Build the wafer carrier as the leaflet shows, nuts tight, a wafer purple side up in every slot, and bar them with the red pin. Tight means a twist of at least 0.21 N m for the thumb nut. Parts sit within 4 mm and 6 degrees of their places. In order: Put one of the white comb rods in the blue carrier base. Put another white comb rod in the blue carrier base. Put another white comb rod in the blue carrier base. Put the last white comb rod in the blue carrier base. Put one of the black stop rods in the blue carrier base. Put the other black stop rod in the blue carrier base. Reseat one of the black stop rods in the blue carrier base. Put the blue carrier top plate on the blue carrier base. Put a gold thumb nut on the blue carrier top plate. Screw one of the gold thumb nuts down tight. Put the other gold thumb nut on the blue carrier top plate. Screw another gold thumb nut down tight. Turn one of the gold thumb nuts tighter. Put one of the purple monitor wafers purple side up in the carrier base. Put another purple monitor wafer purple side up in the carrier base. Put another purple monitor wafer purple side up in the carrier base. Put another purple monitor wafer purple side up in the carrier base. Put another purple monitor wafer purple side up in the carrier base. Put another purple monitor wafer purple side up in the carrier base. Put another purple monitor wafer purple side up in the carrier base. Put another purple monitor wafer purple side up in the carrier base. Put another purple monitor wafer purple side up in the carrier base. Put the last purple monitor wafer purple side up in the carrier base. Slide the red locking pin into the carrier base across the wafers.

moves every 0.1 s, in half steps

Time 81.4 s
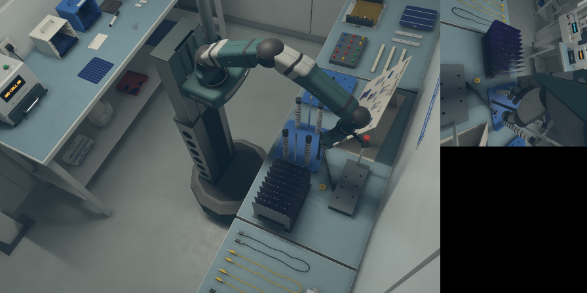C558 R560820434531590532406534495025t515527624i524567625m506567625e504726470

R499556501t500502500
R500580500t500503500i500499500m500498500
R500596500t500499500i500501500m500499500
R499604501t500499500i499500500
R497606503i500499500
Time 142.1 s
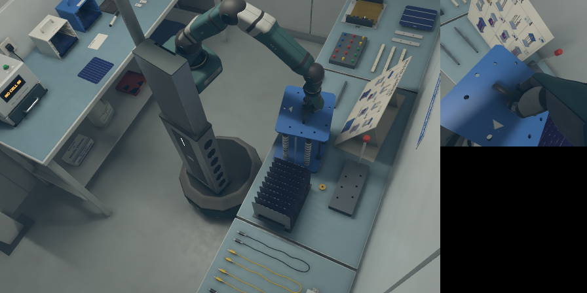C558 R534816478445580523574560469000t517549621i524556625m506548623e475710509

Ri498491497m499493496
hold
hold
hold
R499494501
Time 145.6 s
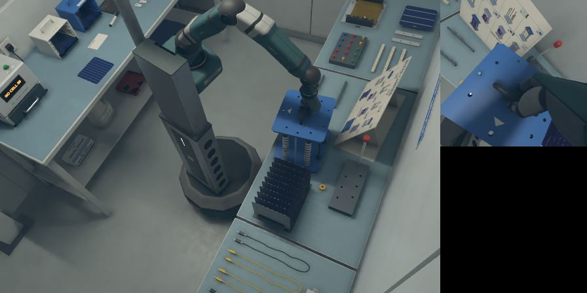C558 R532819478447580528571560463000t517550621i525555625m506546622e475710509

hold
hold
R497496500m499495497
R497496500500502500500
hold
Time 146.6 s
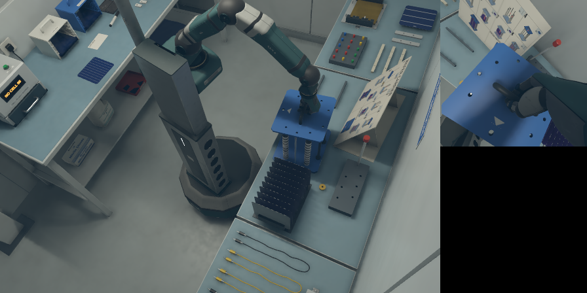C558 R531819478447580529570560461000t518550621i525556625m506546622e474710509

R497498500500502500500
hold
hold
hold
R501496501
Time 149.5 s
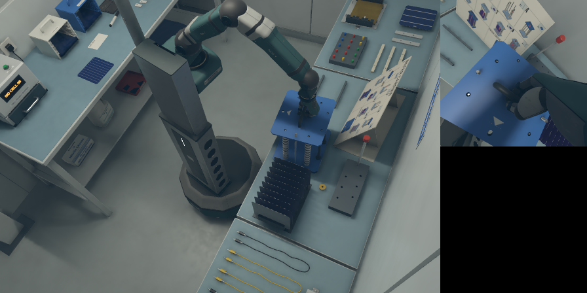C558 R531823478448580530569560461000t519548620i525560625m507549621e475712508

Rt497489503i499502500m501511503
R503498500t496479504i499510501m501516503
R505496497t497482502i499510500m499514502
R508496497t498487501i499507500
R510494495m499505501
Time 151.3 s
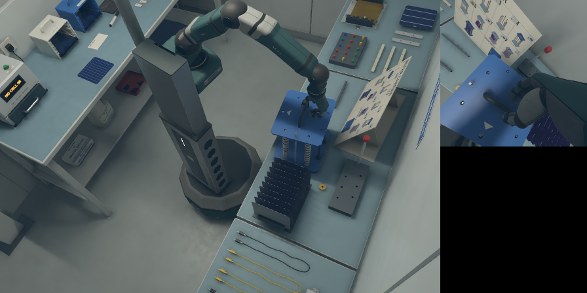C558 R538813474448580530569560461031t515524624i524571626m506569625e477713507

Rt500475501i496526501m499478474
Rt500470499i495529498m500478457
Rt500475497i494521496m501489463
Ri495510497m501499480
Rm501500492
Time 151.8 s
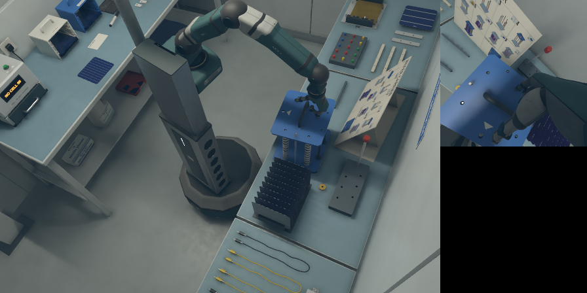C558 R538813474448580530569560461069t515489623i516603625m506544578e477713507

hold
Rm500499498
Rt500503501i500497501
R502494507499500499500t500512502i500489502
R504488520498498496500t500511501i500489501
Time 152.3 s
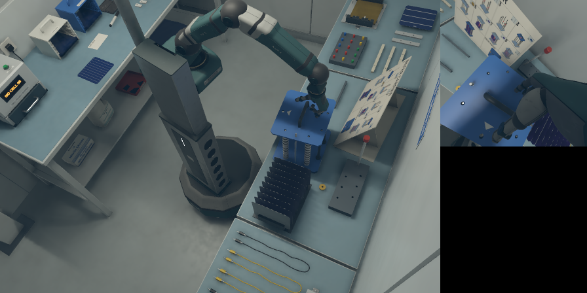C558 R539813475448580529570559460061t515495625i515598626m506544575e476712508

R506486545495494493500t501512500i500487497
R506488575494490489500t500509496i500489492
R503498599492486482500t500510490i501486483
R495512611492484479500t501512483i501489485
R488528613492482479500t501509486i501492491
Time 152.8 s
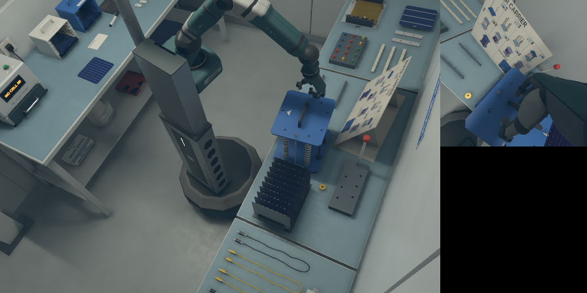C558 R539813496457588518581547465032t517513612i516576608m506544575e471703519

R484542609493482478500t500506492i500498498
R482554602493482478500t500503497i500499500
R480562595494484479500t500501500i500499500
R481566582496486480500t500503499i501496499m500500499
R482568569497488482500t500502500i500499500m500500499
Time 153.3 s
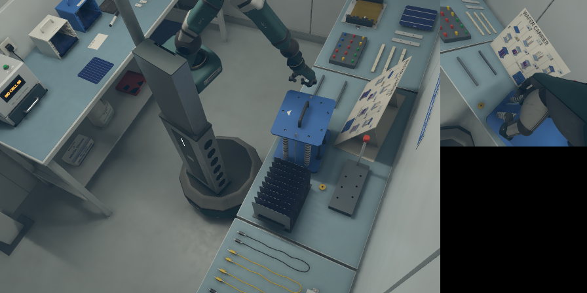C558 R535828519472596508593529477025t516518607i517573607m506544574e470699529

R482576559497492482500t500502499i500501500m501500500
R482586556499492480500m500500501
R484598548500496479500
R487608536500498479500
R491614522502504480500
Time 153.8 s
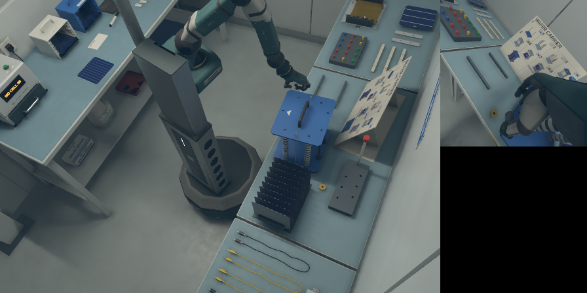C558 R532853530489599506597512481024t516520606i517574608m506544575e483710532

R495616509503508481500
R504616493505514483500
R509614478506516484500
R512600471505518488500
R511580472505516491500
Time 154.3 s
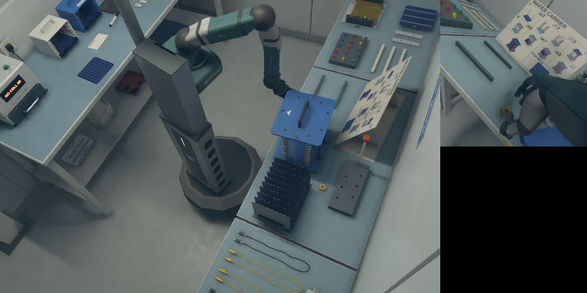C558 R533879528501599510595502470024t516520606i517574608m506544575e500738528

R509556481
R504538490
R501520496
hold
hold
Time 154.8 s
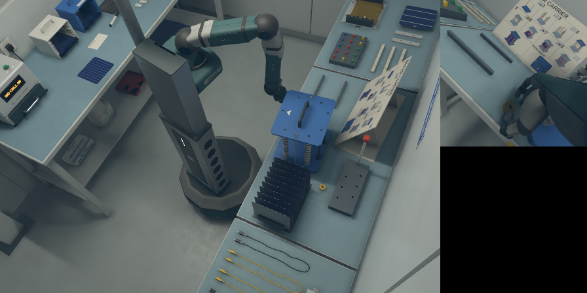C558 R535887526504599511594500466024t516520606i517574608m506544575e502747526

R500506500
R500514500
R500520500
R499520499
R497518500
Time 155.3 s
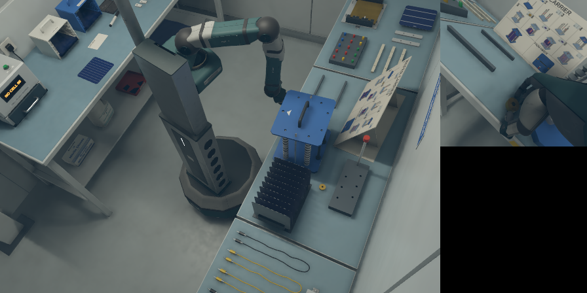C558 R534891526504599511594500466024t516520606i517574608m506544575e503751526

R500514500
hold
hold
R500500500
Rt500504500i500495500
hold
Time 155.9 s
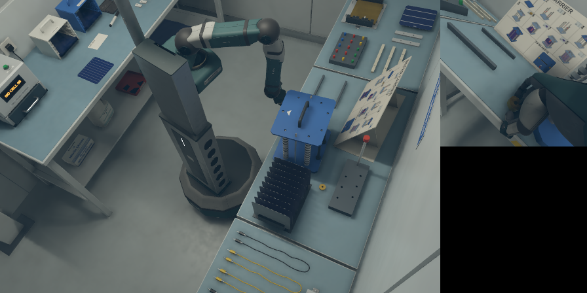C558 R535893526504599511594500466021t516522606i517572608m506544575e503753526

Ri500495500
Rt501503500i501495500
Ri501495500
Rt501502500i501495500
Rt500503500i500495500
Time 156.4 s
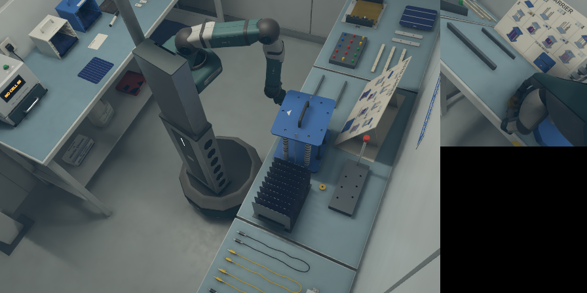C558 R535893526504599511594500466014t517525606i518565608m506544575e503753526

Rt500499500i500499500m500500499
Rt500502499i500498498m500500498
Rt500504498i501496497m500500497
Rt500505498m500500497
Rt500505498i501494498m500500497
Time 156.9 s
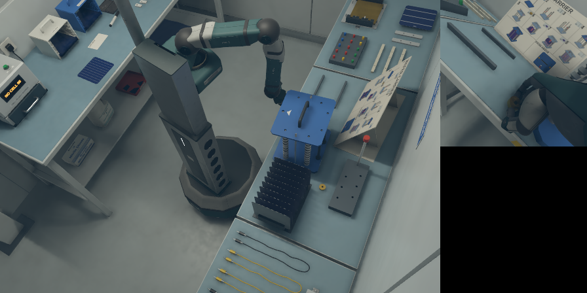C558 R535893526504599511594500466012t517527606i518565607m506544571e503753526

Rm500500497
Rt500504499m500500497
Ri501493498m500500497
R500492500
R500480500m500500497
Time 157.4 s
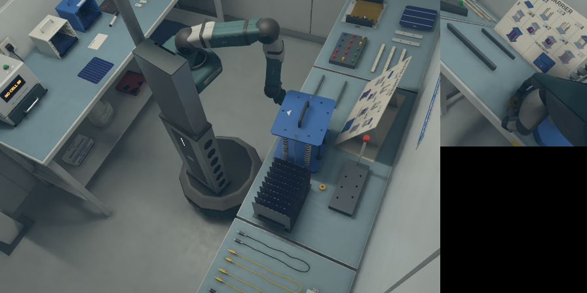C558 R535892526504599511594500466012t517528607i518565608m506544567e503752526

R499462501
R499444501m500500497
R499426507
R500414518500496500500
R500404524499494499500m500501499
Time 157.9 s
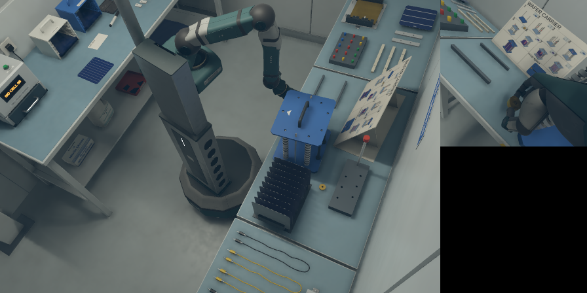C558 R534877527504599512595500468012t517528607i517565608m506544564e499737528

R503400521499492499500
R505406515499494499500
R506420508
R507432501
R508440497
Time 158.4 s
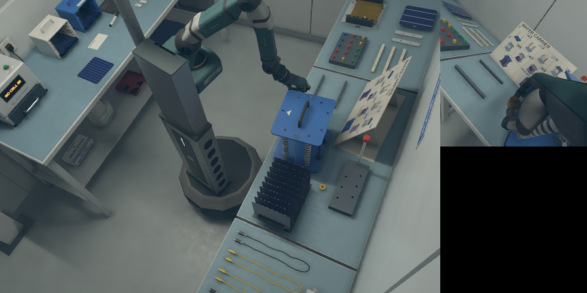C558 R536853530505599510596498471012t517528607i517565608m506545563e488717532

R508440491500502500500
R509440484500504500500
R510440480501506501500
R511444475501506501500
R514444467499506501500
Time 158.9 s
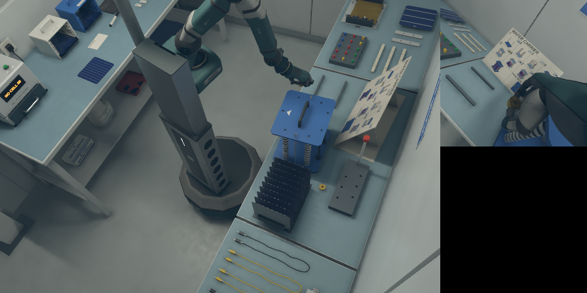C558 R538839526505599511595498468012t517528607i517565608m506545563e478705531

R515446459499508501500
R515446449501512501500
R517444435501516501500
R521448422501516501500
R520456414501518501500
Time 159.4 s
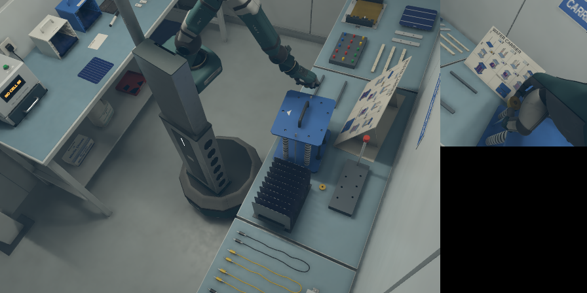C558 R543824510505599511590500456012t517528607i517565608m506545563e468698528

R516474421500516500500
R511494443500512500500
R505510467
R502518483
R500518494
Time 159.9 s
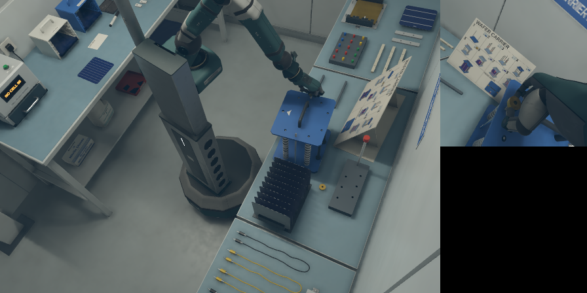C558 R545825499506599511586500450012t517528607i517565608m506545563e469699523

R499510499
hold
hold
R500502500
hold
R500506500
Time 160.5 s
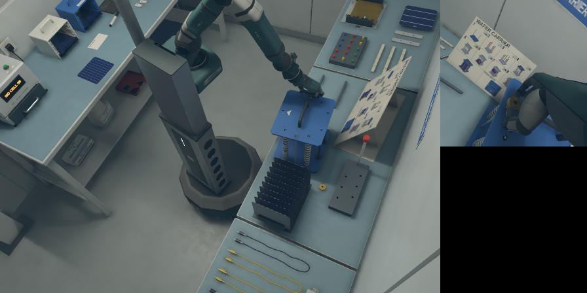C558 R545826499506599511586500450012t517528607i517565608m506545563e470700523

R500508500
R500510500
R500510500
R500510500
R500510500
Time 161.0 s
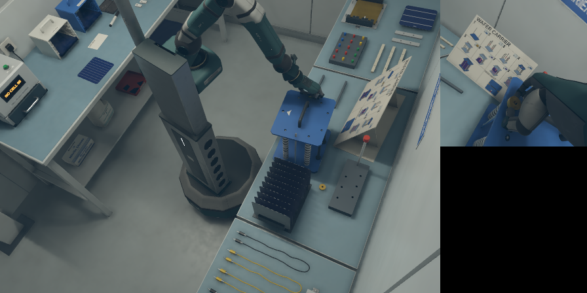C558 R545828499506599511586500450012t518528607i517565608m506545563e471702522

R500510500
R500508500
R500506500
hold
hold
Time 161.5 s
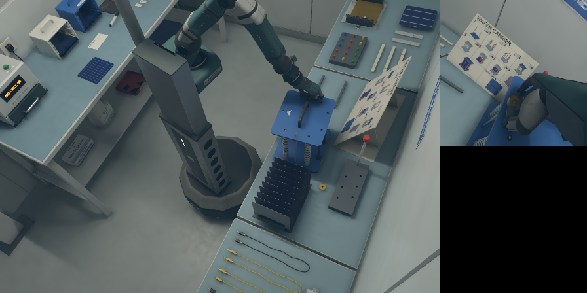C558 R545830499506599511586500450012t518528606i518565608m506545563e472703521

R500500500
hold
hold
hold
R500500500
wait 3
Rt498503498
Rt499502499i500497499
Rt500499500i500501500
Rt500497500i500502500
Rt500495502i500504500
Rt500496501
Rt500499500m500500501
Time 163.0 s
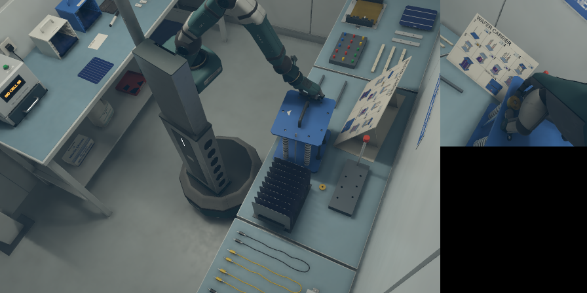C558 R545830499506599511586500450019t517523608i517569608m506545563e472703522

Rt500501499m500499505
Rm500498507
R494500500m500499507
R484500500500502500500t499500499m500500506
R479500497500504500500
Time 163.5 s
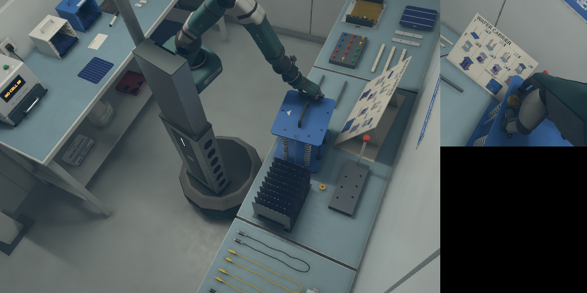C558 R544829499506599511586500449018t517524607i517570608m506543572e472702522

R476502494
R484502485500504500500i500498499
R498502475500506500500i500497498
R517500475i500497498
R530500484i500499500
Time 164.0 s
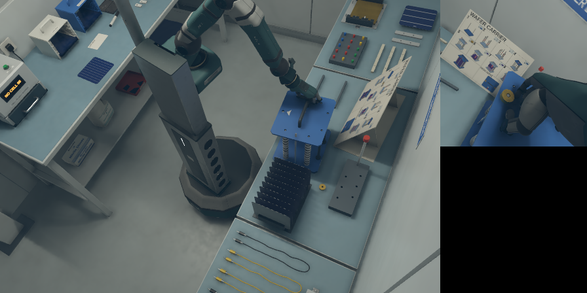C558 R543830495507599511584500446018t517524606i517570607m506543573e471702520

R526500501500498500500m500500501
R511500518500496500500
R503500527500494500500
R509500529500494500500t503500501
R518500524500494500500
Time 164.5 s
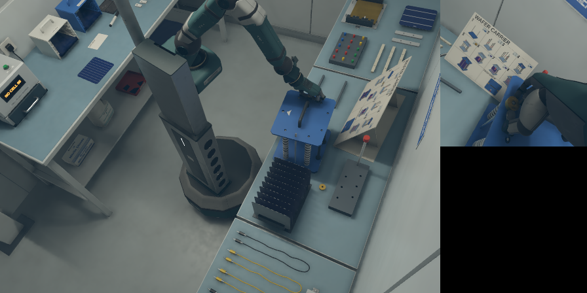C558 R546830499506599511586500449018t515523606i517569608m506543574e473703521

R525498517500494500500t503501500
R518500516500496500500
R501500523500496500500t501502499
R481500521
R467498511500500500500t499500500
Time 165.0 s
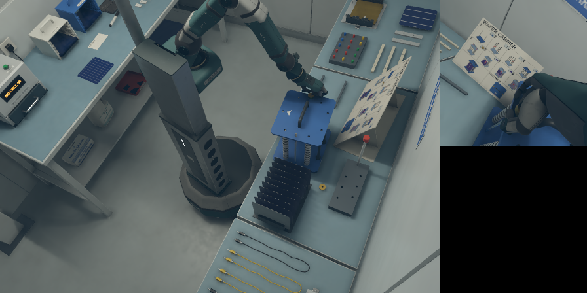C558 R549830504506599511588500453017t518524606i517569608m506543574e473703523

R470498495500504500500
R486500482500504500500
R496502478500504500500
R490502475500506500500
R482502478501506501500
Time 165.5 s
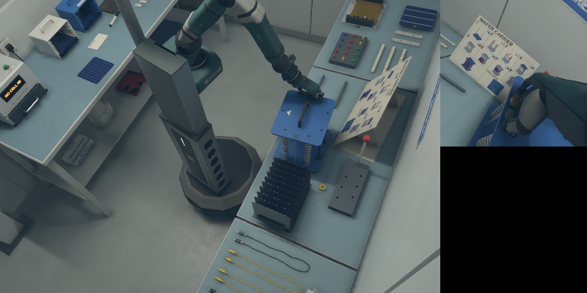C558 R544830501507599511587500450018t517524607i517571608m506543574e472702522

R475502483501506501500
R483500483500506500500
R498500475500506500500i500496499
R517500475
R530502484500500500500i500499500
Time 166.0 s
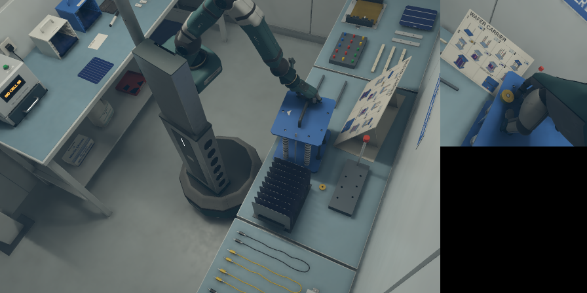C558 R542830495507599511584500446017t517524607i517569608m506543574e471702520

R526500501500496500500i500501500
R511498518
R503498527500494500500
R507500528500494500500
R518500524500494500500t503500500
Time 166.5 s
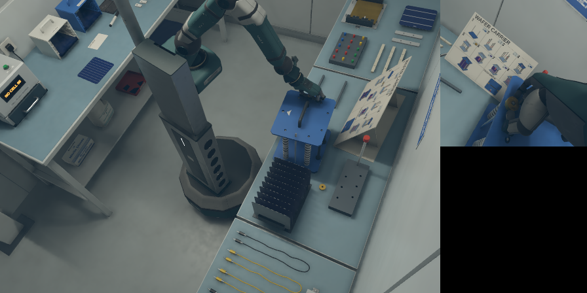C558 R546830499506599511586501449018t515524607i517570608m506543574e473703521

R526500515500494500500
R518500516t502501499
R501500523500496500500
R481498521t500502499
R465498512t499501500
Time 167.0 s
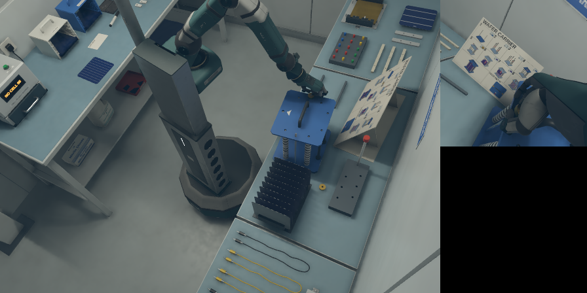C558 R548830504505599511588501453018t518524606i517570608m506543574e473703523

R470500498500502500500t499500500
R488500484500504500500
R501502477500506500500
R506502476
R503500481500504500500
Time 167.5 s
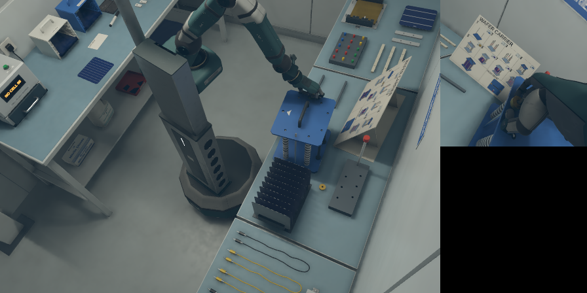C558 R545830501506599511587500450018t517524606i517571608m506543574e472702522

Ri500499500
hold
hold
R497500497
R481500494500502500500
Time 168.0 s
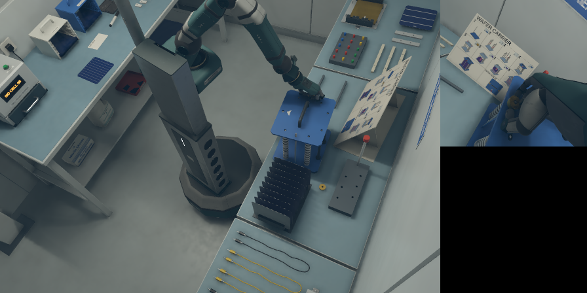C558 R545830499506599511586500449017t517524606i517570608m506543574e472703521

R470498489500504500500
R482498478500506500500
R502500470
R523500477
R531502492
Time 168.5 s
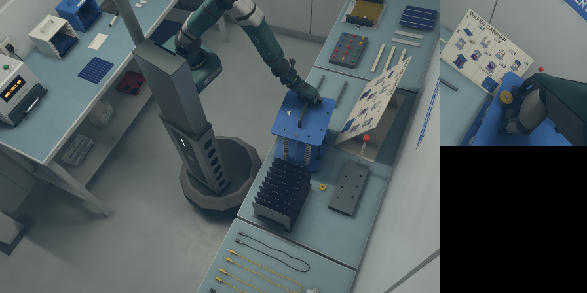C558 R543829494506599510584500446017t517524606i517570608m506543574e471703520

R520500510500496500500
R507498522500494500500
R505498528500494500500
R513500528500494500500t503500500
R522500520500494500500
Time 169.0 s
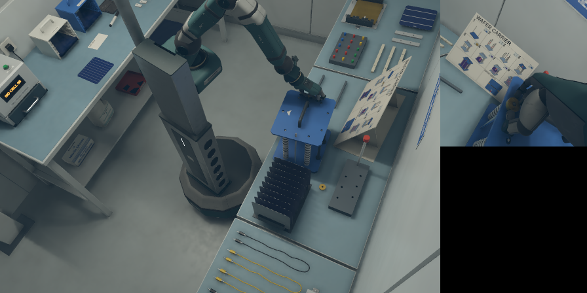C558 R546830499506599511587500450018t515523606i517570608m506543574e473703522

R525498514t503501500
R511500518500496500500
R493500523500496500500
R476500518t500501500
R466498505500502500500t499500500
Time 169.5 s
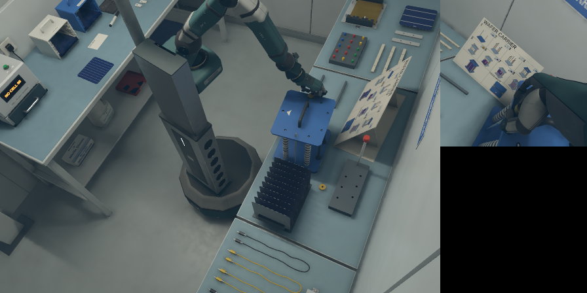C558 R547830504505599511588500453018t518524607i517570608m506543574e473703524

R477498490500504500500
R493500481500504500500t499500500
R496502475500506500500
R487500475500506500500
R479500481500506500500
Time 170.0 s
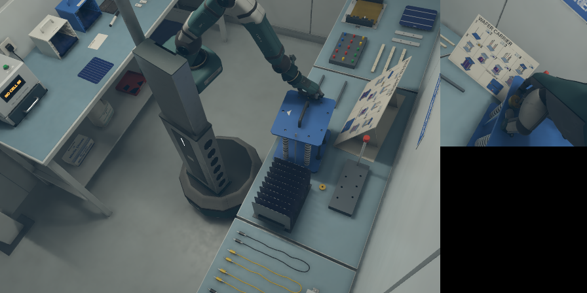C558 R544829500506599510586500450018t517524607i517571608m506543574e471702522

R478500486
R489502479500506500500i500497499
R507502471500506500500i500496499
R524500476i500497499
R531500492500498500500i500500499
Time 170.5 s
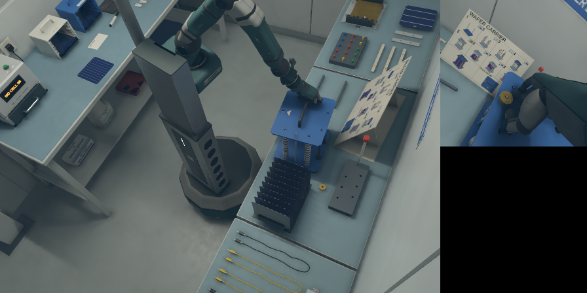C558 R543830494507599510584500446017t517524607i517569607m506543574e471703520

R520500510500496500500i500501500
R504498522500494500500
R505498528500494500500
R514500526500494500500
R522500520500496500500t503501499
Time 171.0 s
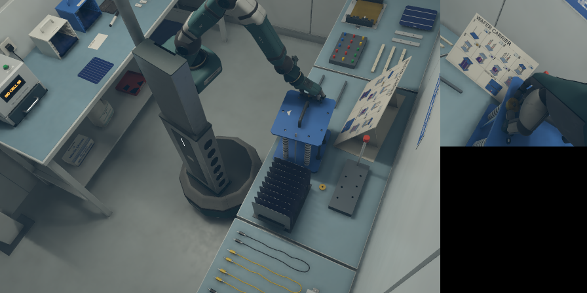C558 R547829499506599511587500450018t516523607i517570607m506543574e473703522

R525500514500496500500
R512500516500496500500
R493500523500496500500
R473500519
R465498506500502500500t499500500
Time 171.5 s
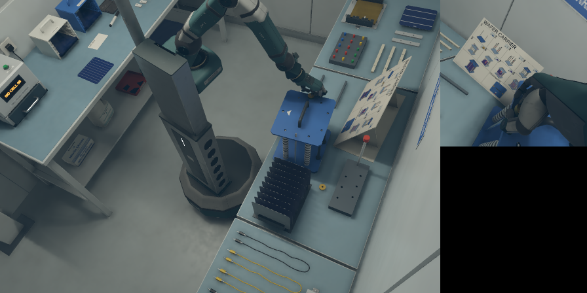C558 R547830504505599511588500453017t518524606i517570607m506543574e473703524

R480498490500504500500
R494500479500504500500
R494502473500506500500
R487502475500506500500
R479500481500506500500
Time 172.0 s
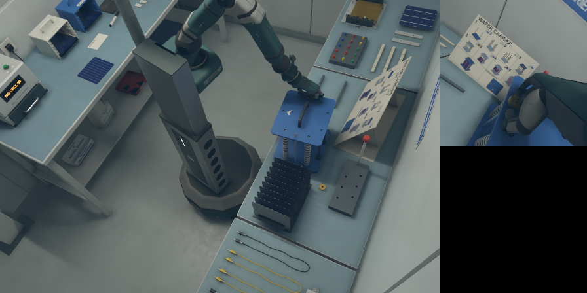C558 R544829500506599510586500450018t517524606i517572608m506543574e471702522

R478500486i500498500
R489500479500506500500i500497499
R507500471i500496499
R524500476
R531502492i500500501
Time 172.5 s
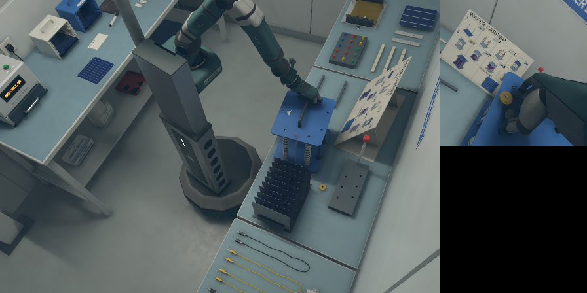C558 R543829494507599510584500446017t517524606i517569607m506543574e471703520

R518500519500496500500i500501500
R502498534500492500500
R496498529
R499498513
Rt501500500
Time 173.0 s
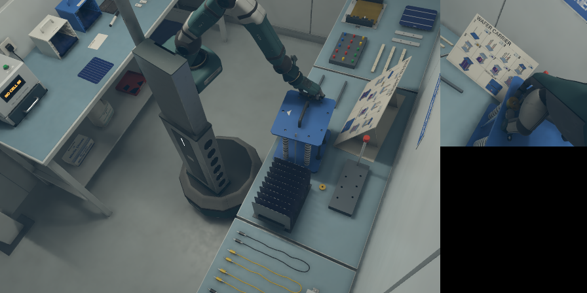C558 R545829499506599511586500450018t517524606i517570607m506543574e472703522

hold
R497500500
R481502497500502500500
R468504491500504500500
R479504479500506500500
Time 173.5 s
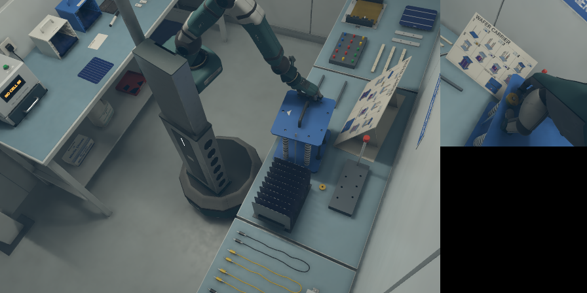C558 R542830498506599510586500448018t517524606i517571608m506543574e471702521

R501502472i500498500
R523500477
R531500492
R520500510500496500500
R504500522500494500500
